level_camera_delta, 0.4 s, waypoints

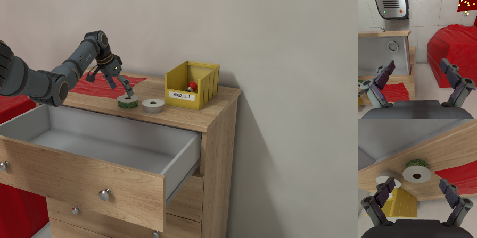R -205 500 1408, 33 90 29, -67 1 74, 104. L -774 328 1295, 0 100 0, -92 0 39, 106. Camera 1512, 1 40 92, 100 -2 0

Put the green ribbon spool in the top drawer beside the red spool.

R516543512500500500500 L500500500500500500500
